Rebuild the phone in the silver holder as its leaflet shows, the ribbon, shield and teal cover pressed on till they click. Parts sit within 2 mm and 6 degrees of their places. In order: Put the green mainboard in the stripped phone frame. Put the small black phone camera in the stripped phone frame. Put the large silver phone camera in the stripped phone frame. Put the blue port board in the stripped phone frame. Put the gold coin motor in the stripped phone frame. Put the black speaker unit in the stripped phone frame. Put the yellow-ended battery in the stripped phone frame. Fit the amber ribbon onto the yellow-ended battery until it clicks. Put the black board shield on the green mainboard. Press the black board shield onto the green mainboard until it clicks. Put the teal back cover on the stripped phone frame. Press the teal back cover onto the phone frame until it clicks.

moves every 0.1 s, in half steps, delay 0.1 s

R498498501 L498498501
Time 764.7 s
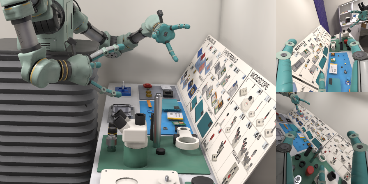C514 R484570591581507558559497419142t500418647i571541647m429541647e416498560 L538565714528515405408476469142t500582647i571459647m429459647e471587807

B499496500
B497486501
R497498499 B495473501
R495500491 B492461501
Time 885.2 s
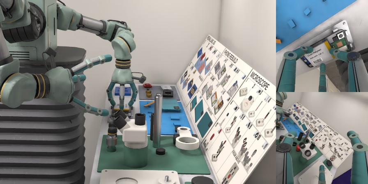C514 R477570544580507559560497420142t500418647i571541647m429541647e410498512 L489625687499600503502503400053t500531645i533483646m468484646e481564755

L499510503e487520509
L499508503496500500500e489514506
L499506503e492512502
hold
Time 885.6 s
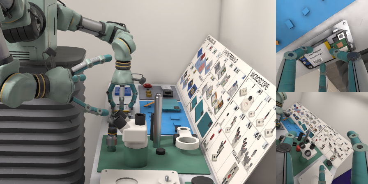C514 R477570544580507559560497420142t500418647i571541647m429541647e410498512 L489627687499600501501501400053t500531645i533483646m468484646e479566756

L498502501500500500500
hold
hold
hold
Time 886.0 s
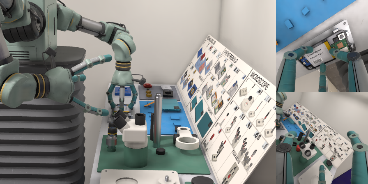C514 R477570544580507559560497420142t500418647i571541647m429541647e410498512 L489627687499600501501501400053t500531645i533483646m467484646e479567756

Lt500498499i490504497m510503497
Lt500504500i497500499m503499499
Lt500512501i504495500m496494500
Lt500515501i507493500m493493500
Lt500511501i508493501m492493501
Lm495497500
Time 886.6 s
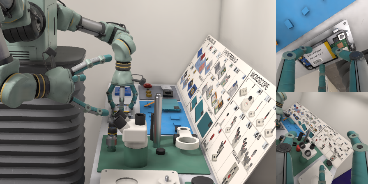C514 R477570544580507559560497420142t500418647i571541647m429541647e410498512 L489627687499600501501501400069t500543646i536479646m463479646e479567756

Li505497500
Li504498500
L499496503
L499490503i499501500
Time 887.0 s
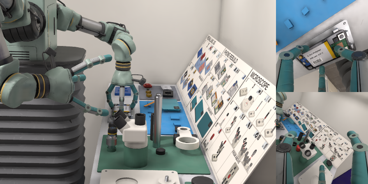C514 R477570544580507559560497420142t500418647i571541647m429541647e410498512 L489627687499600501501501400078t500546647i542476647m460477646e479567756

L498482501
L498476501
L498470501
L498468501
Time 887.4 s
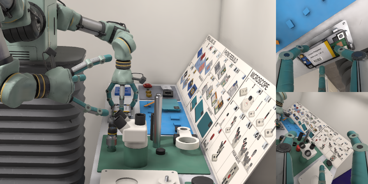C514 R477570544580507559560497420142t500418647i571541647m429541647e410498512 L489625687499600501501501400077t500546647i541476647m460477646e480565756

L496470502
hold
hold
hold
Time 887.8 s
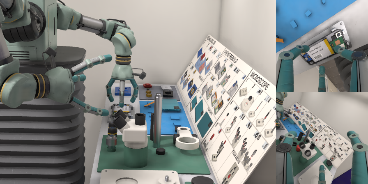C514 R477570544580507559560497420142t500418647i571541647m429541647e410498512 L489621687499600501501501400077t500546647i541476647m460477646e480563756

hold
L511498512497494499500t500504500i503498500m496498500
L524498523495486498500t500513500i510494500m489493500
L539498538491476496500t500520500i517490500m482490500
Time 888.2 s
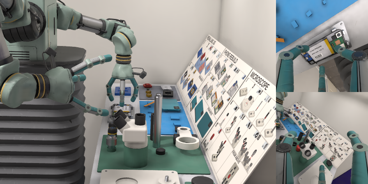C514 R477570544580507559560497420142t500418647i571541647m429541647e410498512 L491621689499600500504500400085t500551647i544475647m456475646e479563758

L546498546488468495500t500517500i515491500m485491500
L553498551487462493500
L554498552486460492500
L554498552485458490500
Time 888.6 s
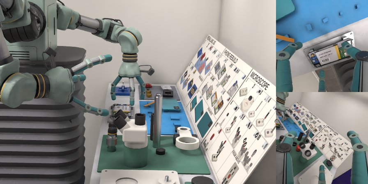C514 R477570544580507559560497420142t500418647i571541647m429541647e410498512 L499621696503600494523493403119t500568647i558466647m442466647e472563765

L554498552485458490500
L554498552487458489500
L555498554487460489500
L555498554489460488500
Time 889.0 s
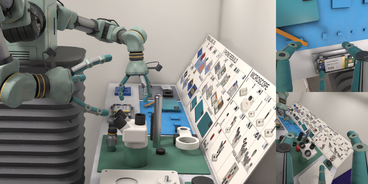C514 R477570544580507559560497420142t500418647i571541647m429541647e410498512 L508621704510599488544484411119t500568647i558466647m441466646e465564771

L554498552488458486500
L554498552490458485500
L551498552490458485500
L550498550492460486500
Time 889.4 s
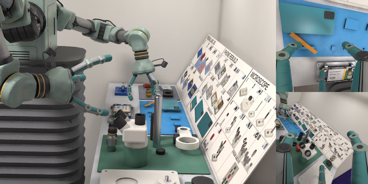C514 R477570544580507559560497420142t500418647i571541647m429541647e410498512 L517621712521597485561475425119t500568647i558466647m441466646e460566775

L547500545493464488500
L538504536494472489500
L526508527496480493500
L516506516
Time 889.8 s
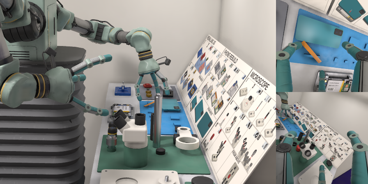C514 R477570544580507559560497420142t500418647i571541647m429541647e410498512 L524621718529595486571469437119t500568647i558466647m441466646e457567776

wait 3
L498498501
hold
L498500501
L497508499499500498500
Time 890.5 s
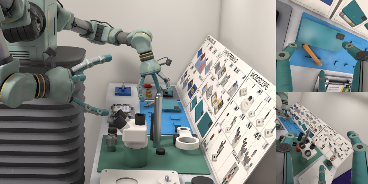C514 R477570544580507559560497420142t500418647i571541647m429541647e410498512 L525622719530595487573468439119t500568647i558466647m441466646e457567776

L496520497
L496524497
L497524499499500498500
L498518501
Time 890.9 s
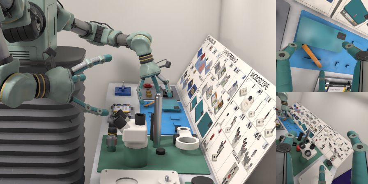C514 R477570544580507559560497420142t500418647i571541647m429541647e410498512 L525626719531594486572468439119t500568647i558466647m441466646e456569776

L498512501
hold
L498502501
hold
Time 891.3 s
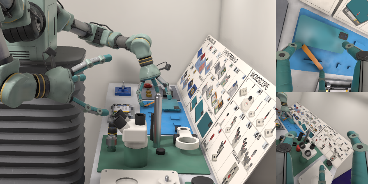C514 R477570544580507559560497420142t500418647i571541647m429541647e410498512 L525627719531594486572467439119t500568647i558466647m441466646e456570775

Lt500495500i497502500m504502500
Lt500487500i490506500m511506500
Li490506500
Lt500501500i498501500m503502500
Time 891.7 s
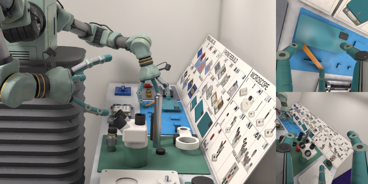C514 R477570544580507559560497420142t500418647i571541647m429541647e410498512 L525627719531594486572467439102t500557647i553470647m448470646e455570775

Lt500501500i495503501m505503501
Li494503501
Lt500497500m505502501
hold
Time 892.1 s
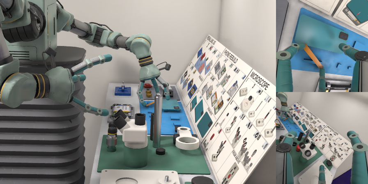C514 R477570544580507559560497420142t500418647i571541647m429541647e410498512 L525627719531594486572467439101t500558647i552472647m450472647e456570775

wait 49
L498496501
L498492501
L498484501
L498478501i495501500
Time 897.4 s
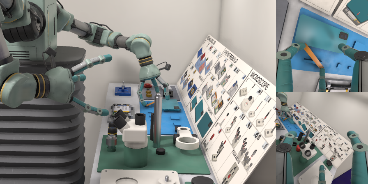C514 R477570544580507559560497420142t500418647i571541647m429541647e410498512 L525627719531594486572467439100t500557647i552472647m449472647e456570776

L498474501
L498474501
L498480501
hold
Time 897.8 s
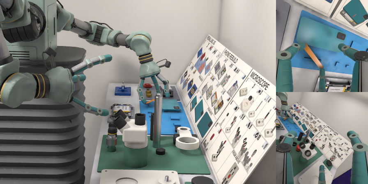C514 R477570544580507559560497420142t500418647i571541647m429541647e410498512 L525623719531594486572467439100t500557647i552472647m449472647e456568776

hold
L498496501
hold
hold
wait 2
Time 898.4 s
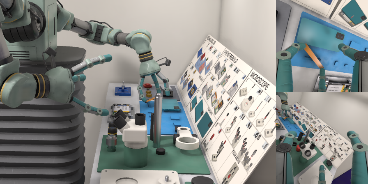C514 R477570544580507559560497420142t500418647i571541647m429541647e410498512 L525622719531594486572467439100t500557647i552472647m449472647e456568776

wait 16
L497496499500498500500
L490484494498492501500
L479474482499486503500
L463472466497474504500
L447478449498464505500
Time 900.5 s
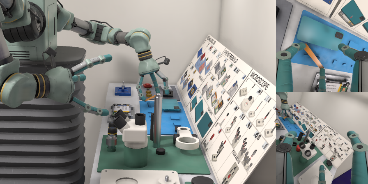C514 R477570544580507559560497420142t500418647i571541647m429541647e410498512 L522620716531594488576468444100t500557647i552472647m449472647e457567776

L433486436497458506500
L426492431497454506500
L423496431497452506500
L425498430497452506500e548514455
